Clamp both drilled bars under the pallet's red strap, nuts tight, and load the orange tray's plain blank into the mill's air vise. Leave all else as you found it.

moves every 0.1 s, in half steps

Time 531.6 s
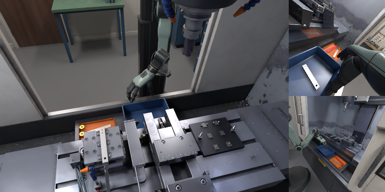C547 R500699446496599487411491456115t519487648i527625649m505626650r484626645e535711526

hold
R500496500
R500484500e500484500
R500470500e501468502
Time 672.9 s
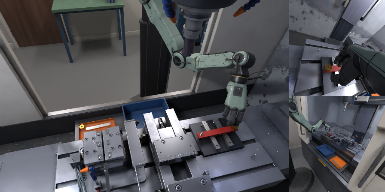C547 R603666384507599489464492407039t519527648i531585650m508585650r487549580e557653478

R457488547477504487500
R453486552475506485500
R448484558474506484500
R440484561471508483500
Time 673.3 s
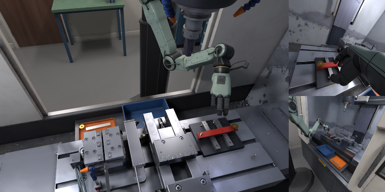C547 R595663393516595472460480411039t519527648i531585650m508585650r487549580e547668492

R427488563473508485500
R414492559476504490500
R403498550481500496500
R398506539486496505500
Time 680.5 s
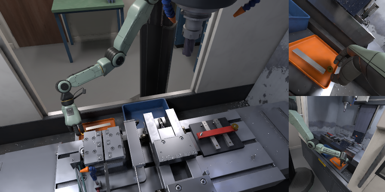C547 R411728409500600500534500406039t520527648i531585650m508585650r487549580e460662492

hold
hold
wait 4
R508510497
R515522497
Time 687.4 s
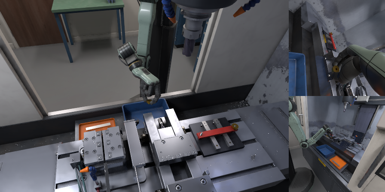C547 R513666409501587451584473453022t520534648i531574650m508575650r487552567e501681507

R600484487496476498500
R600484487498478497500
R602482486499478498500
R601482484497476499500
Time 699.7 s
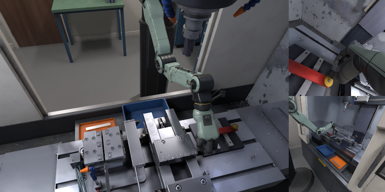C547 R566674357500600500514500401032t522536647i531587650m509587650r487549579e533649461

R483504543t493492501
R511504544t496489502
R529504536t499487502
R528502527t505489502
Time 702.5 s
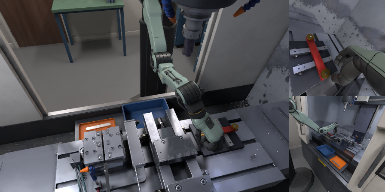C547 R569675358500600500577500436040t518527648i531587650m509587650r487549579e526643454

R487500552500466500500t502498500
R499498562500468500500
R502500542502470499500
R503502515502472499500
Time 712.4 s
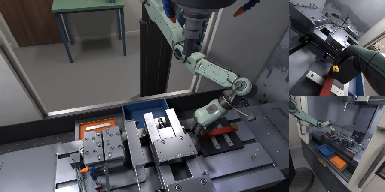C547 R568674368500600500403500476019t518536648i531574649m508574650r486552567e555626454

R500500500500502500500
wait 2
Rt506524492i498489496m499488495
Rt502508498i499496499m500496498
Rt500499500i500501500m501500500
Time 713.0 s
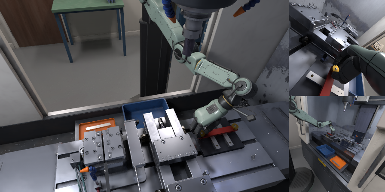C547 R568674368500600500403500477021t518535648i531575649m508575650r486552567e555626454

Rm500501500
Ri500501500
R500500500t501500500i500501500m500501500
Rt501498500i500503500m500503500
Rt501494500i500508500m500509500r500498503
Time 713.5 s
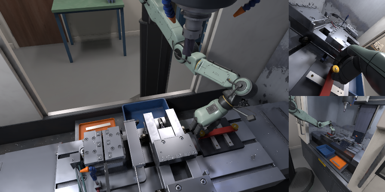C547 R568674368500600500403500477025t518533648i531577649m508577650r486552567e555626454

Rt501493500i500508500m500509499r501497507
Rt501496500i500505500r501497508
Rm500501500r501498507
Rt500501500r500500505
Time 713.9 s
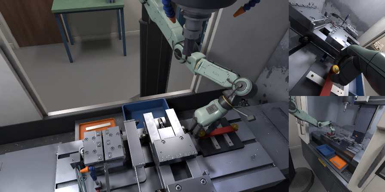C547 R568674368500600500403500477039t519527648i531585650m508585650r487548577e555626454

R500500500500498500500r500500504
R500500500500484500500
R498500501500468500500
R498500501500462500500
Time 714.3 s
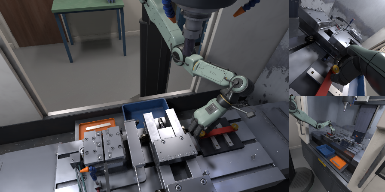C547 R568674368500600500408500461038t519528648i531585650m508585650r487548580e553632457

R498500501500462500500
R500500500500464500500
R499500498500464500500
R499500498500462500500
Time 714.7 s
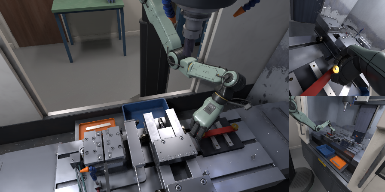C547 R568674368500600500423500437038t519528648i531585650m508585650r487548580e550642462

R498500501499462498500
R499500503499464498500
R500500500500464500500
R500500500500462500500
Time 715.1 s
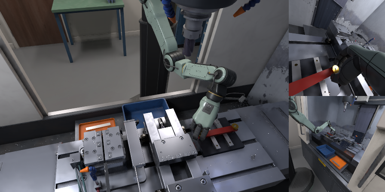C547 R568674368500600500444500417038t519528648i531585650m508585650r487548580e545649466

R500502500500462500500
R500500500499464498500
R500498500499464498500
R498500501500462500500
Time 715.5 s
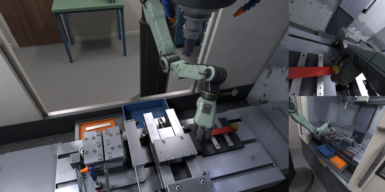C547 R568674368500600500471500404038t519528648i531585650m508585650r487548580e541654468

R497500499500462500500
R500500500499464498500
R500502500501464497500
R500500500502462499500
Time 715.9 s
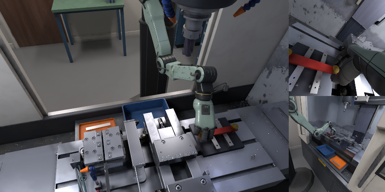C547 R568674368500600500500500400038t519528648i531585650m508585650r487548580e536657469

R497498499500462500500
R500500500500464500500
R500500500499464498500
R500500500501462497500
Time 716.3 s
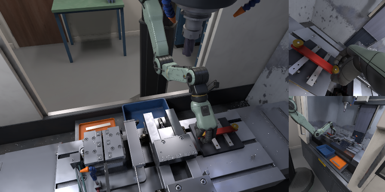C547 R568674368500600499529500404038t519528648i531585650m508585650r487548580e532657468

R498500501502464499500
R497500499500480500500
R499500498500494500500
hold
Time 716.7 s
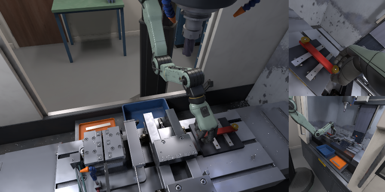C547 R568675368500600500541500409038t519528648i531585650m508585650r487548580e529657467

hold
Rm500498500
Rt500504500i500496500m500495500
Rm500495500
Rm500495500
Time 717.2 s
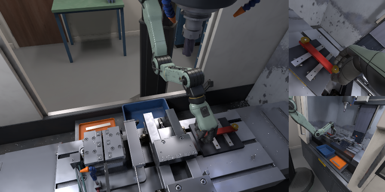C547 R568674368500600500541500409031t519530648i531582650m508580650r487548580e529656467

Rt500503500i500496500m500495500
Rt500503500m500495500
Rt500503500i500496500m500495500
Rt500498500i500496500m500495500
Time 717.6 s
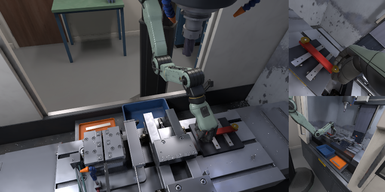C547 R568674368500600500541500409025t519533648i531578650m508576650r487548580e529656467

Rt500498500i500496500m500500499
Ri499496500
Rt501512498i499496499m500493498r500500499
Rt502522494i498492497m499488496r500500496
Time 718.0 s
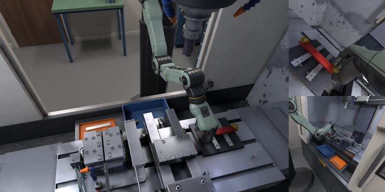C547 R568674368500600500541500409023t519532648i531575650m508574650r487548580e529656467

Rt502520495
R499500503500502500500t502522494i498490497m499489495r500500496
R501500502500516500500r500500497
R502500503500532500500r500500497
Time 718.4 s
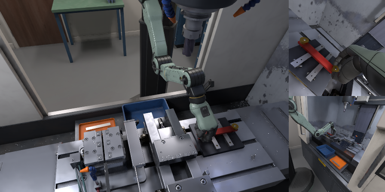C547 R568674368500600500539500408020t519535648i530575650m507573650r487548575e530657467

R502500503500538500500m500488495r500500497
R501500502500538500500t504522493i499490496m500487494r500501497
R501500502500538500500t506525492i498489496m500484493r500501497
R501500502500538500500t507528490i498488495m499483492r500501497
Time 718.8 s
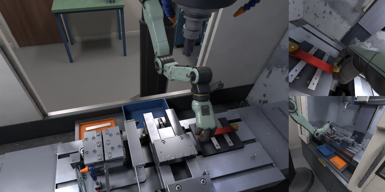C547 R568674368500600500508500400020t515535648i531573649m508574650r487549571e534657469

R501498502500538500500t509530490i498488496m499482492
R501498502501536502500r500501498
R501498502501522502500r500502499
R501498502500508500500
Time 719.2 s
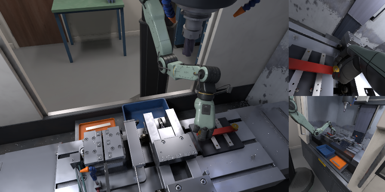C547 R568674368500600500485500401019t516535648i531573649m509574650r487550568e538656469

hold
Rt510530489m498481491
R501500502500504500500
R501500502500518500500
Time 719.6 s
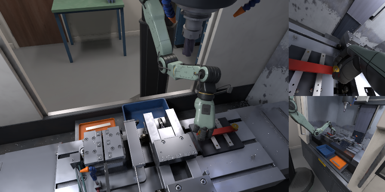C547 R568674368500600500483500401019t516536648i531573649m508574650r487552568e538656469

R501498502500530500500
R503498501500538500500
R503498501500536500500t510529489i497487495
R501498502500522500500
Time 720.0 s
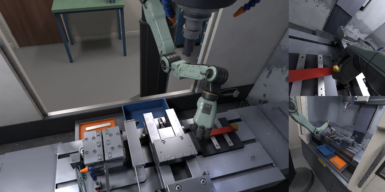C547 R568674368500600500459500409019t516536648i531573649m507574650r487552568e542653468

hold
hold
R501498502501518502500t511529489
R502498499500534500500
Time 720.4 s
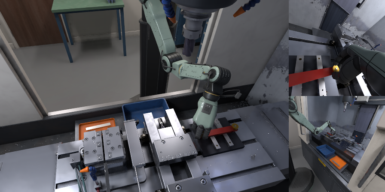C547 R568674368500600500452500412019t517536648i531574649m507574650r487552568e543652467

R502498499500540500500
R501498502500540500500
R501498502500540500500
R500498500500540500500
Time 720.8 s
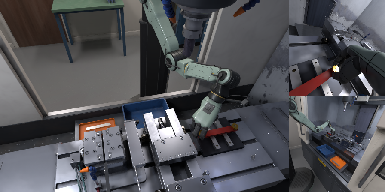C547 R568675368500600500429500430019t517536648i531574649m507574650r487552568e548646464

R500498500500540500500
R501498502500538500500
R501498502501524502500t512530490
hold
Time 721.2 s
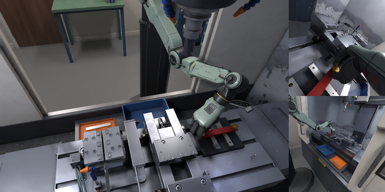C547 R568675368500600500414499449019t517536648i531573649m507574650r487552568e551639460

hold
hold
R500498500501512497500
R500498500499524498500
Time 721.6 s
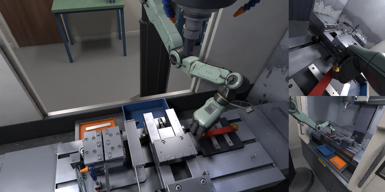C547 R568674368500600500413500450019t518536648i531574649m507574650r487552568e552637459

R500498500500528500500
R500498500500528500500
R500498500500528500500
R500498500500526500500
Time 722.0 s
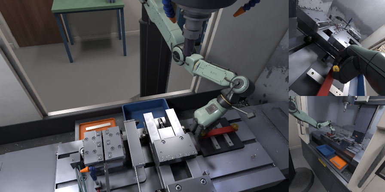C547 R568674368500600500405500470019t518536648i531574649m507574650r487552568e554630456

R500498500500516500500
R500498500
hold
Rt513530489m500481491
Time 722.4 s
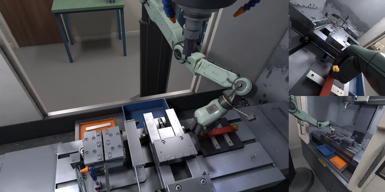C547 R568674368500600500403500476019t517536648i532574649m507574650r487552568e555626454

Rt510523493i497489497m500486494
Rt503508498i499496499m500495498
Rt499500500i500500499m499500500
Rt500499500i500501500m500501500
